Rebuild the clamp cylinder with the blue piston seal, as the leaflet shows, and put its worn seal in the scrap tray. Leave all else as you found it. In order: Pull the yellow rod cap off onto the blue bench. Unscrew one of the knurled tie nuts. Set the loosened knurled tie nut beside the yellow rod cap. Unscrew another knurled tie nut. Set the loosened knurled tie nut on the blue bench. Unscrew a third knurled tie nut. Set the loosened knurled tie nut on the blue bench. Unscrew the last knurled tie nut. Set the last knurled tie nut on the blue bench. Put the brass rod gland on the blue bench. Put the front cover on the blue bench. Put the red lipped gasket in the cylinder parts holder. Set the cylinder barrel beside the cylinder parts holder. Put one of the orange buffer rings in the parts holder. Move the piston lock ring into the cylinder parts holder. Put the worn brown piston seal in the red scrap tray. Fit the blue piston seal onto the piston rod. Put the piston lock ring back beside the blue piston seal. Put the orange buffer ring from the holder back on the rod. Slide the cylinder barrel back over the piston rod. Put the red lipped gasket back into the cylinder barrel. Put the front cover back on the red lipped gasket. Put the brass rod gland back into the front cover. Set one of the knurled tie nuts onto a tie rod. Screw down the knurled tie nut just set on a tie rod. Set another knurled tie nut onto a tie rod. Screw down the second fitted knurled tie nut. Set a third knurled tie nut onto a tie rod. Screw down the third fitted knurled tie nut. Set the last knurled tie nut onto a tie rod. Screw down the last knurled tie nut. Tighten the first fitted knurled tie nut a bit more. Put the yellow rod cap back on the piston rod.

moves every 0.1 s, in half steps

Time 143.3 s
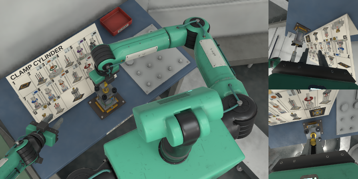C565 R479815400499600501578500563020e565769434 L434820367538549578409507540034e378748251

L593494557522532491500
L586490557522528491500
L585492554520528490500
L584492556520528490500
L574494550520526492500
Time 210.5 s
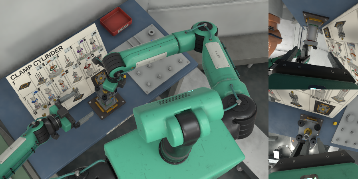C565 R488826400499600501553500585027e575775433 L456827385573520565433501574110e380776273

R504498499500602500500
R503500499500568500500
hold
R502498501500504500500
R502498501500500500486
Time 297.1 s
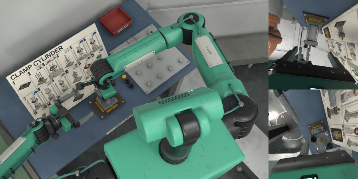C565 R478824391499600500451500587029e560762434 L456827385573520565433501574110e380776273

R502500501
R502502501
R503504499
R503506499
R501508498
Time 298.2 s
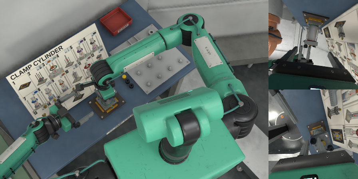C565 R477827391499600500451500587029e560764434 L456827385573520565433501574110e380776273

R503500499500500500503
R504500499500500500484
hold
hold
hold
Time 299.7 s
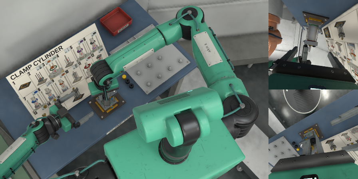C565 R477827391499600499411499454019e558755435 L456827385573520565433501574110e380776273

R504500499500400500515
R504500499500436500508
hold
R503498499502496501500
R503498499500504500500
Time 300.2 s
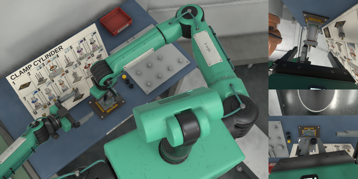C565 R477827391499600499435499424027e558753435 L456827385573520565433501574110e380776273

R503498499500532500500
R503498499500562500500
R503498499500588500500
R503498499500606500500
R503500499499614502500
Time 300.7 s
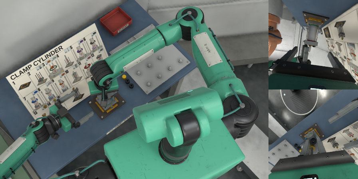C565 R477827391499600499401499485027e558756435 L456827385573520565433501574110e380776273

R503500499499614502500
R503498499498614499500
R503498499498614499500
R503498499500612500500
R503498499500602500500
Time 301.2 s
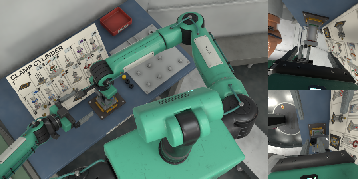C565 R477827391499600500436500577027e560762434 L456827385573520565433501574110e380776273

R503496499500562500500
R503498499
hold
R503500499499500502486
hold
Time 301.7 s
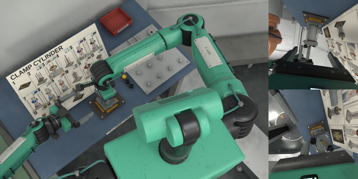C565 R477827391498600499451500587020e560764434 L456827385573520565433501574110e380776273

R504498499
hold
R504498499502494501500
R504498499502470501492
R504498499500438500500
R504498499500410500500
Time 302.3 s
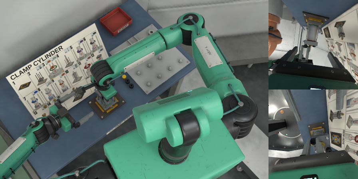C565 R477827391498600499433499574019e560762434 L456827385573520565433501574110e380776273

R504498499502394501500e492470504
R503498499502388501500
R503498499502386501500
R503498499502384501500
R503498499502386501500
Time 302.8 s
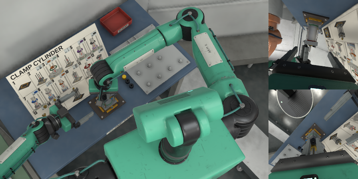C565 R477827391499600499402499483019e558756435 L456827385573520565433501574110e380776273

R502498501502390501500
R502498501502400501500
R502498501502436501500
hold
hold
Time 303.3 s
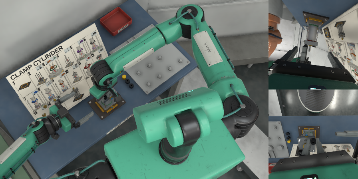C565 R477827391500600499435499424019e558753435 L456827385573520565433501574110e380776273

hold
R502498501502500501515
R502498501502500501508
hold
hold
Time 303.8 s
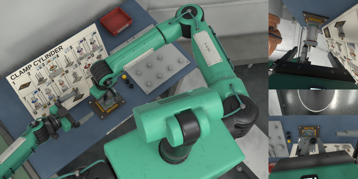C565 R477827391500600499435499424027e558752435 L456827385573520565433501574110e380776273

R503498497500516500500
R503498499500546500500
R503500499498576499500
R504500501497600501500
R504498501499610502500
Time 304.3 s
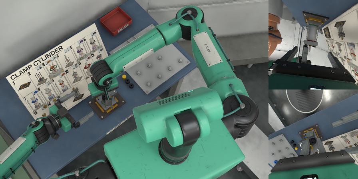C565 R477827391499600499406499465027e558755435 L456827385573520565433501574110e380776273

R503498499500614500500
R503498499500614500500
R503500499500614500500
R503498499498612499500e503518497
R503498499497610501500
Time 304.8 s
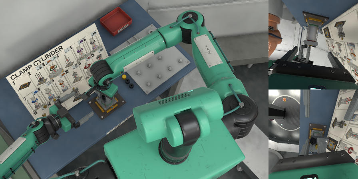C565 R477827391499600499422500563027e559761434 L456827385573520565433501574110e380776273

R503500499500584500500
R503500499502542501500
hold
hold
R503498499500498500486
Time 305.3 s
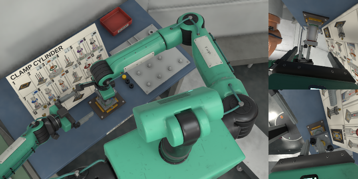C565 R477827392498600500452499588027e560763434 L456827385573520565433501574110e380776273

hold
hold
hold
R504498501500484500500
R504498501500454500492
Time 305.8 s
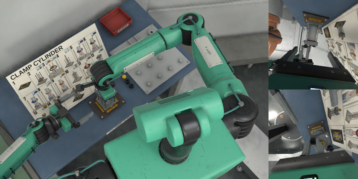C565 R477827391498600500448499585019e560762434 L456827385573520565433501574110e380776273

R504498499500424500500
R504498499500400500500
R504500499500388500500
R503500499502386501500
R504500501502386501500
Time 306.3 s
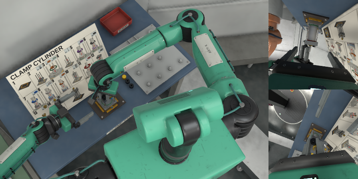C565 R477827391499600499401499515019e559758435 L456827385573520565433501574110e380776273

R504500501502384501500
R502500501502388501500
R502500501502392501500
R502500501502418501515
R502500501502458501508
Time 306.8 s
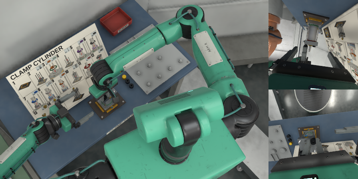C565 R477827391500600499431499428023e558753435 L456827385573520565433501574110e380776273

hold
hold
R503496497500516500500
R503496497500546500500
R503498497500576500500
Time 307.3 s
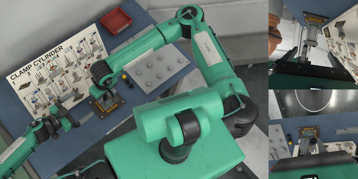C565 R477827391500600499424499435027e558753435 L456827385573520565433501574110e380776273

R504498499500600500500
R504500499500612500500
R503500499499614502500e504516499
R503498499499614502500
R502498501498614499500
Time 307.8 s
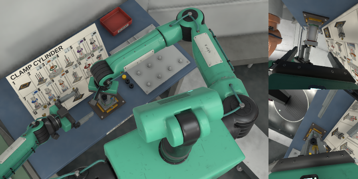C565 R477827391499600500404499526027e559758435 L456827385573520565433501574110e380776273

R502498501498612499500
R503498499500610500500
R503500499500584500500
R503500499500542500500
hold
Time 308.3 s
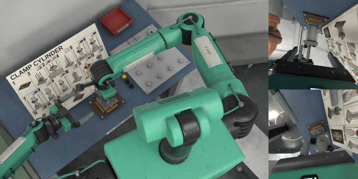C565 R477827391499600500451500587027e560763434 L456827385573520565433501574110e380776273

hold
R503498499502498501486
hold
hold
R503498499499500502500
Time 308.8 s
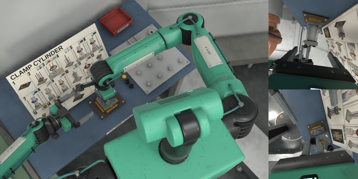C565 R477827391499600500451499587019e560762434 L456827385573520565433501574110e380776273

R503498499499484502492
R503498499500454500500
R503498499500424500500
R502498501500400500500
R502500501502390501500
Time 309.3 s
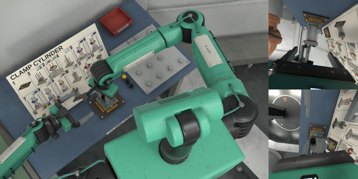C565 R477827391499600499410499544019e559760435 L456827385573520565433501574110e380776273

R502500501502386501500
R502498501502386501500
R502498501502386501500
R504498501502386501500
R504498501502390501500
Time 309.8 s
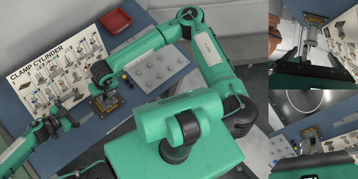C565 R477827391499600499416499445019e558754435 L456827385573520565433501574110e380776273

R504498501502416501500
R504498501502460501500
hold
hold
R502498501502500501514
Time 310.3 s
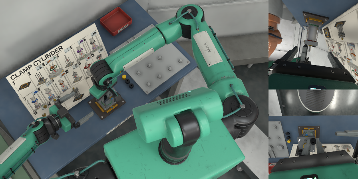C565 R477827391500600499435499424019e558753435 L456827385573520565433501574110e380776273

R502498501502500501508
hold
hold
R503498497500506500500
R503498497500532500500
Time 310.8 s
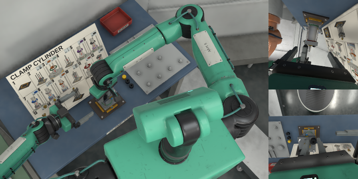C565 R477827391500600499432499427027e558753435 L456827385573520565433501574110e380776273

R503500499500562500500
R503500499500588500500
R503498499497606501500e504514499
R503498499497612501500
R503498499500614500500
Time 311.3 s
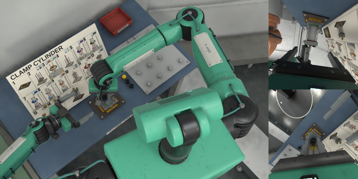C565 R477827391499600499400499506027e559756435 L456827385573520565433501574110e380777273

R503500499500616500500
R503500499500614500500
R503498499500610500500
R502498501500600500500
R502498501499564502500
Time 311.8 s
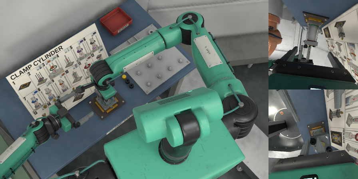C565 R477827392499600500448500585027e559762434 L456827385573520565433501574110e380776273

hold
R504498499
R505500497500500500486
hold
R503498499
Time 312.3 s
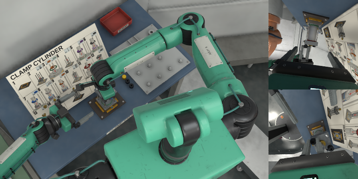C565 R477827391498600500452499588020e560763434 L456827385573520565433501574110e380776273

hold
R502498501500494500500
R500498500500468500492
R500498500500438500500
R500498500502410501500
R500498500502394501500
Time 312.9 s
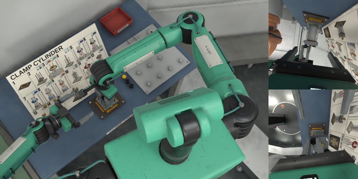C565 R477827391499600499421499562019e559760434 L456827385573520565433501574110e380777273

R503498499502386501500
R503498499502384501500
R503500499502384501500
R503500499502386501500
R503500499502390501500
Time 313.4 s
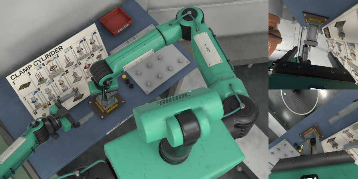C565 R477827391499600499407499463019e558755435 L456827385573520565433501574110e380777273

R503500499500400500515
R503500499500438500508
hold
R503498499500496500500
R503498499500504500500
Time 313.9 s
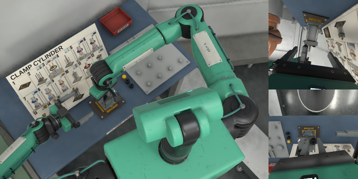C565 R477827391500600499435499424027e557753435 L456827385573520565433501574110e380777273

R503498499500532500500
R503498499500562500500
R504498499500588500500
R504498499499606502500e504512499
R504500499499614502500
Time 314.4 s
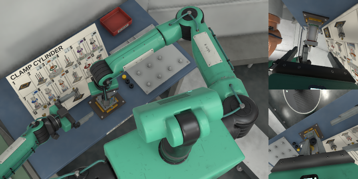C565 R477827391499600499403499475027e558755435 L456827385573520565433501574110e380777273

R503498499500614500500
R503498497500614500500
R501498498500614500500
R503498499497612501500
R504498499499600502500
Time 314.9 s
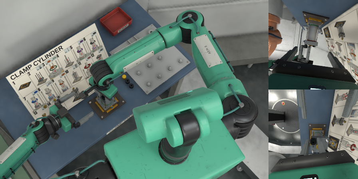C565 R477827391499600499429499571027e559761434 L456827385573520565433501574110e380777273

R504500499500562500500
R503498499500524500500
hold
R503498499500500500486
hold
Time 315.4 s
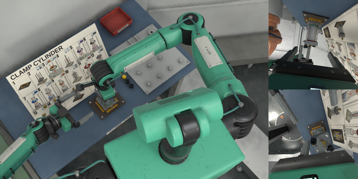C565 R477827391498600500452499588020e560762434 L456827385573520565433501574110e380777273

hold
hold
R504500499500494500492
R503500499502468501500
R503500499502438501500
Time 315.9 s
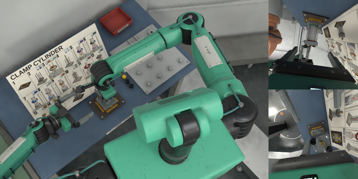C565 R477827391499600500439499579020e560762434 L456827385573520565433501574110e380777273

R503500499502410501500
R503500499500394500500
R504500501500386500500
R504500501500386500500
R502500501502386501500
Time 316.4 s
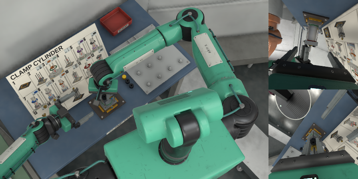C565 R477827391499600499400499493020e559757435 L456827385573520565433501574110e380777273

R502500501502386501500
R502500501502390501500
R502500501502402501500
R504500501502438501500
R504500501500476500500
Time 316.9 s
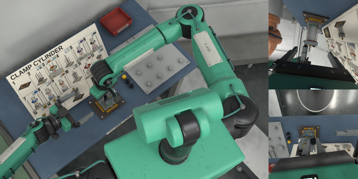C565 R477827391499600499434499425020e558753435 L456827385573520565433501574110e380777273

hold
hold
R503498499500500500500
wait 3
R504498499500500500514
R504498499500500500508
